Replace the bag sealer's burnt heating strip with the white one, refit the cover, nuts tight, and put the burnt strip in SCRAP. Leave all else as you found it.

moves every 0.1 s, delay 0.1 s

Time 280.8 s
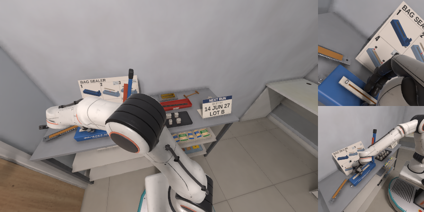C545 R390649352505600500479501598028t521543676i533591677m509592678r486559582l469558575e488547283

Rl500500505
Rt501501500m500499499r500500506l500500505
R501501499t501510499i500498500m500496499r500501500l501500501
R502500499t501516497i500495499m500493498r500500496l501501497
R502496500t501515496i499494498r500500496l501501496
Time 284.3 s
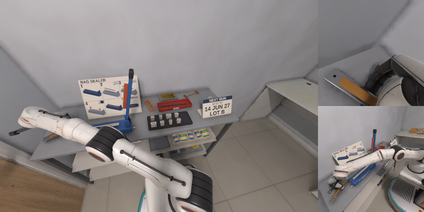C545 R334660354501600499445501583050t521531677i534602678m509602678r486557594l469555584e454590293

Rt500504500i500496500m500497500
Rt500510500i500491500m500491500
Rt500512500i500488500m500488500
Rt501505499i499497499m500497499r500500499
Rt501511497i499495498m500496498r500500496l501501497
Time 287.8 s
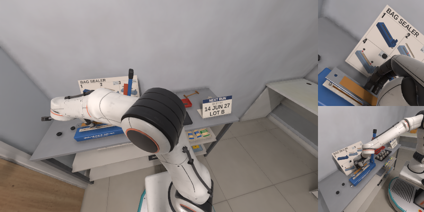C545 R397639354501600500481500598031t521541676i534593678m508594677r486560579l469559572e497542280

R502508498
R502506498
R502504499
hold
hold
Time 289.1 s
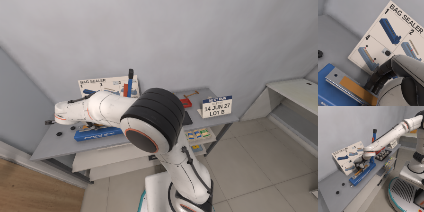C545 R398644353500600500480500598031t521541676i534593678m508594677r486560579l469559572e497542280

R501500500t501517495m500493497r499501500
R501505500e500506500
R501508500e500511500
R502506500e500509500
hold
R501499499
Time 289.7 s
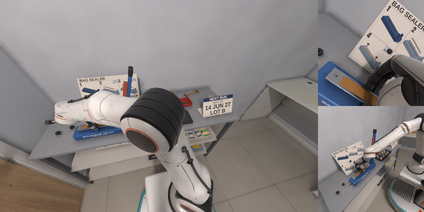C545 R398643353500600500480500598031t520542676i534593678m509594677r485561579l469559572e497542280

hold
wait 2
R501500501
R500501502
R499501501
R499500499
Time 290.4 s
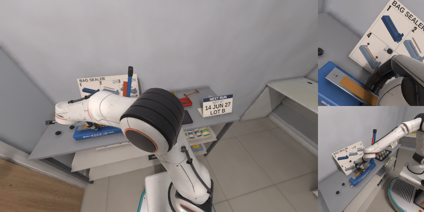C545 R398644354500600500480500598031t520541676i534593678m509593677r485561579l469559572e496542281

R500501498
R502501497
hold
R503501499
R504501500
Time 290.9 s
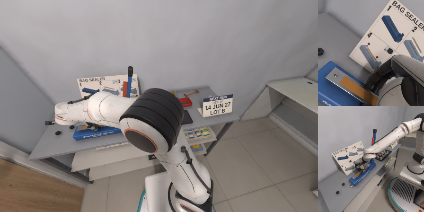C545 R397644353500600500480500598031t520542676i534593678m509594677r485561579l469559572e496542281

R504501501
R501499502
R500500502
R501500500
R501500499m500494498
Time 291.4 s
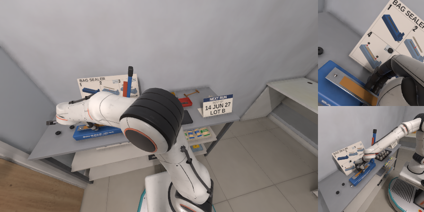C545 R398645354500600500480500598031t521541676i534593678m509593677r485561579l469559572e496542281

R501500499
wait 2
Rt500509498i499495499m500497499
Rt500499500i500499500m500499500
Ri500501500m500501500
Rt500499500i500502500m500502500
Rt500499500i500503500m500503500
Rt500498500i500503500m500503500
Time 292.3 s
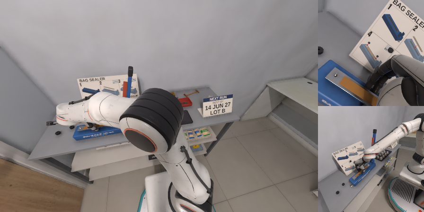C545 R398646353500600500480500598035t521539676i534595678m509596677r485561579l469559572e496542281

Rt500493500i500505500m500504500r500498505l501498504
hold
Rm500503501r500498510l501497508
Rr500498507l500499505
Rt501499501r500500505l500500505
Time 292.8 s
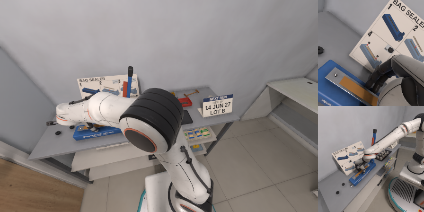C545 R398646353500600500480500598047t520532676i534601678m509601678r485558588l469556579e496542281

Rr500500503l501500502
R500498499r500500503l501500502
Rl501500502
R501496500r500499502l500500502
R502491500
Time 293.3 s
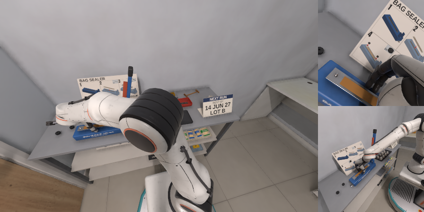C545 R398645353500600500480500598048t521531677i534601678m509601678r486558593l470556583e496542281

R501487500l501499501
R500484500
R500485499
R501488499
R501492499
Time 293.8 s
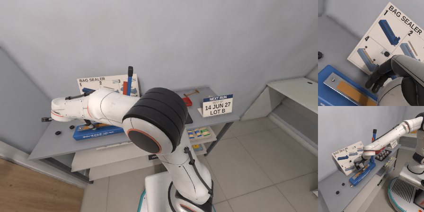C545 R398639353500600500480500598048t521531677i534601678m509601678r486557594l470555584e498541280

hold
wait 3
Ri500501500
Rt500495501i499507502m499494497
R501499500t500481502i496523503m498476481
Rt500466501i493532501m499462454
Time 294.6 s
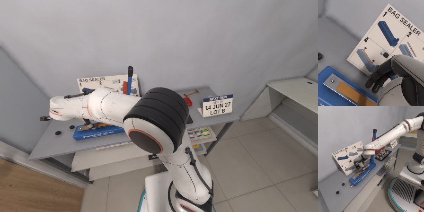C545 R398637353500600500480500598051t521529678i533606680m508597676r486557594l470555584e498541280

Rt501465498i491536496m500470441
Rt500472496i491525495m501489456
Rm501498480
Ri498504499m501499492
Rm501499493
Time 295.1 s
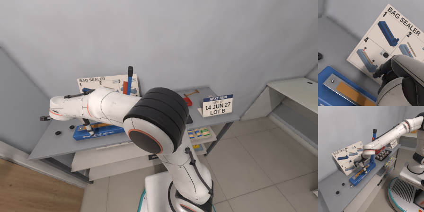C545 R398637353500600500480500598098t521486676i522648676m508562612r486557594l470555584e498541280

R500498500
R495491500500499500500
R488485500500498500500t501502501i500497501
R478485501500497500500t501504501i500495501
R471490503500496500500t500507501i500492501
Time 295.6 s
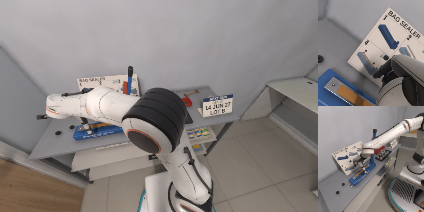C545 R395634354500600500479500598098t521485675i522646677m509561605r486557594l470555584e497542280

R468494503500496500500t500511501i500490500
R468495502500496500500t500512501i500494499
R469496502500496501500
R470497503500496501500i500494499
R470498503500496501500t499502498i499491499
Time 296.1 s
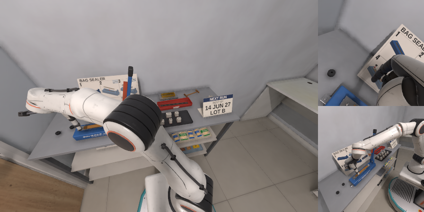C545 R377631355502600499471501596074t522501679i522631679m509561605r486557594l470555584e485549284

R469501503500496501500t499508499i499490499
R469505504501496502500t500510500i500489500
R470509504501496502500t500511500i500487500
R470513504500496501500t500511500i500487500
R469517506500495501500t500510500i500488500
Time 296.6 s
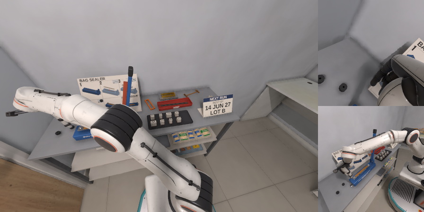C545 R360633357502600499464501593056t521510677i521615678m509561605r486557594l470555584e472561289

R470524507500495501500t500510500i500488500
R473530507501495502500t500510500i500495500
R483530504501496502500t500510500i500495500
R494523502t500511500
R500511501t500501499i500495499r500500499
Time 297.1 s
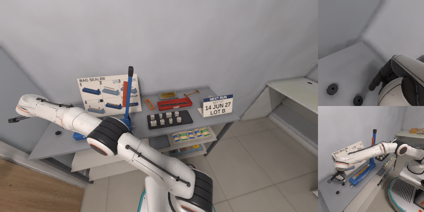C545 R345647360502600499456502590033t521527677i521601678m509561605r486557594l470555584e460579294

Rt501507498i501489498m500501497r500501497l500501498
Rt500503500i499500500m500501501r500501500l500500501
Rt500507500i500497500m499500500r500500499l500500499
R501500499t499498501i499504501m500500502r500500502l500500501
R500505500t500501500i500499500m500500501r500500501
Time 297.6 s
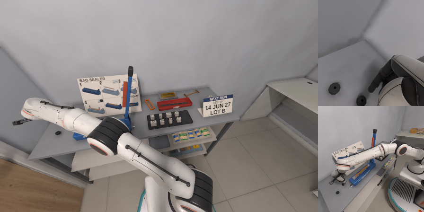C545 R345650361501600500456501590022t522535676i521595678m509562605r486557593l470555584e460579294

R499511500i500502500r500500501
R499512501t500501500
R500509500
R501507500
R501507499
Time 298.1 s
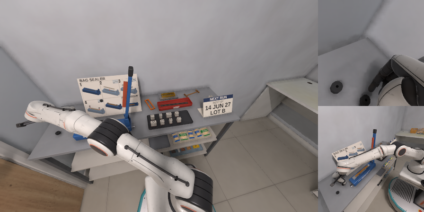C545 R344656361501600500456501590022t521536676i522596678m509562606r486557594l469556584e459581294

R501504499
R501500499
hold
Rt500502500i500499500
Rt500508500i500494500
Rt500511500i500490500
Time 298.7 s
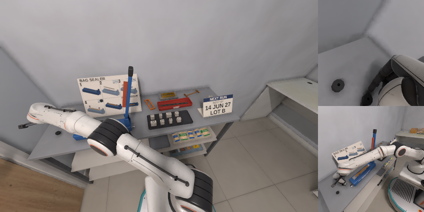C545 R344658361501600500456501590022t521536676i522596678m509562606r486557594l469556584e458581294

Rt500510500i500490500
Rt500502499i500498499m500500499r500500499
Rt501505498i501496498m500500496r500500496l501500497
Rt501509497i501492497m500499495l501501496
Rm500500495r500500496
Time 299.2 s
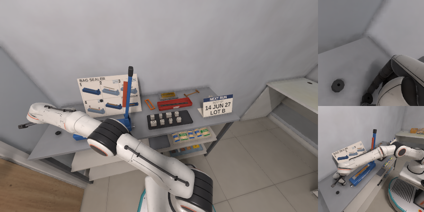C545 R344658361501600500456501590011t521544676i522590677m509562604r486557592l470556584e458581294

Ri501492498m500500495r500500496l501501496
Rt500509498i501492498m500500496r500500496
Rm500500496r500501496l501501497
Rm500500496r500501496l500501497
Ri501491498m500500496r500501496l500501497
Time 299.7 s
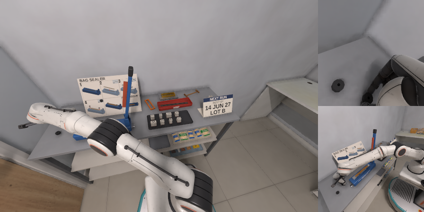C545 R344658361501600500456501590009t522545676i522589677m509562597r486557586l470557578e458581294

R501497499m500500496r500501496l500501497
R501488499m500501496l500501497
R502477499r499502498
R507467497500503500500m500502498r499502498
R515463494500507500500
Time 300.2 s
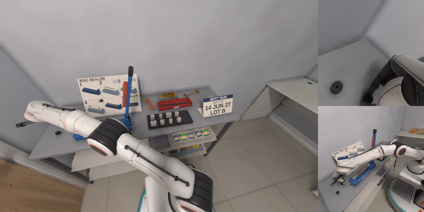C545 R344653361501600500456500590010t522545676i522589678m510563590r486559581l469559573e459580294

R524464490500508500500
R532468487500508499500
R537473484500508499500
R540477483499508499500
R540482483499508499500
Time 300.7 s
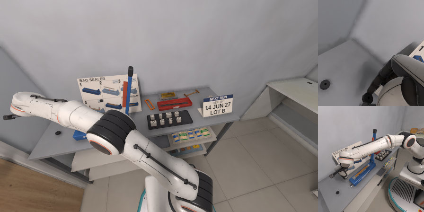C545 R357636356500600500469500595010t522545676i522589678m510564589r486560580l469559572e469563288

R537488485500508498500
R526501490500506498500
R515510494
R507510497499501498500
hold
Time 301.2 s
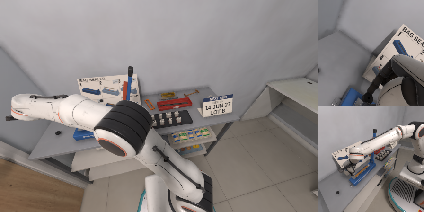C545 R372633349499600500480500598010t522545676i522589678m510564589r486560580l469559572e481552283

hold
R500504497
R500510495
R501510496
R502507498
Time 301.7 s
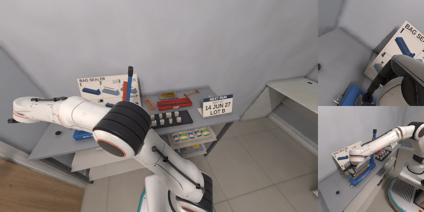C545 R373636348501600499480501598010t522545676i522589678m510564589r486560580l469559572e480552283

R502505499
R501504499
R501503499
R501503499
hold
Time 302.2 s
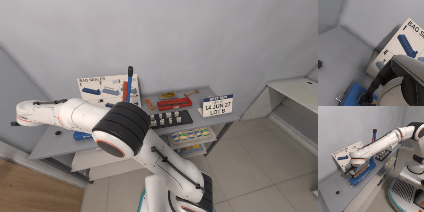C545 R373639348501600499480501598010t522545676i522589677m510564589r486560580l469559572e480552283

hold
R502502500
R503501500
hold
R502501500
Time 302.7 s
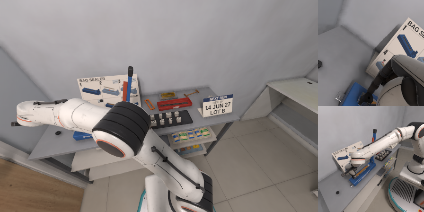C545 R373639348501600499480501598010t522545676i522589677m510564589r486560580l469559572e480552283

hold
R501502500
hold
R502503499
hold
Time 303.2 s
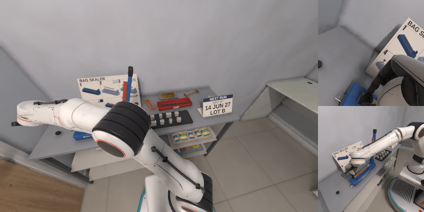C545 R373639348501600499480501598010t522545676i522589677m510564589r486560580l469559572e480552283

hold
R501502500
R501501501t499509498i502490498r500501499
hold
R501501501
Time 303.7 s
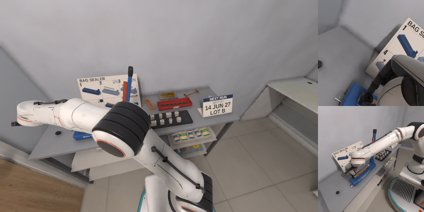C545 R373639348501600499480501598010t521545676i522589678m510564589r486560580l469559572e480552283

R501502501
R502502500
R502500499
hold
hold
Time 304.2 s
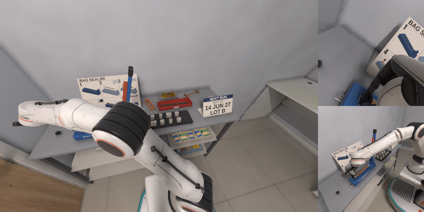C545 R373640348501600499480501598010t521545676i522589678m510564589r486561579l469559572e480552283

R501499499t500505499i500495499
Rt500499500i500499500
Ri500501500
Rt500498500i500501500
Rt500498500i500502500
Rt500497500i500503500
hold
Rt500498500m500500503r500499502l500499502
Rm499499508r500499505l500498505
